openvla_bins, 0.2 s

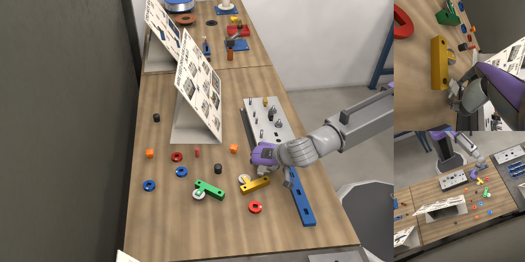R 221 118 1081, 23 36 91, -92 -23 32, 20, tips 15 20 122, 15 75 123, 6 36 87, -9 31 78, -18 32 71. Base. Camera 834, -5 -74 -67

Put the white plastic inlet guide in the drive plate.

128 128 129 128 128 128 55 128 128 128 128 128 128 128 128 128 128 128 128 128 128 128 128 128 128
